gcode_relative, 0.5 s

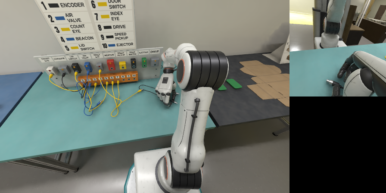R 428 -93 852, -24 -29 -93, -77 64 0, 12, tips 24 43 154, 24 91 157, 9 62 105, -14 57 94, -30 55 85. Base. Head -8 49. Camera 19 146 1410, 65 -9 -75, -14 -99 0

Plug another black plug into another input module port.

G91 G1 X-0.5 Y-2.2 Z-4.8 A0.4 B-0.5 C-0.1 S11.9
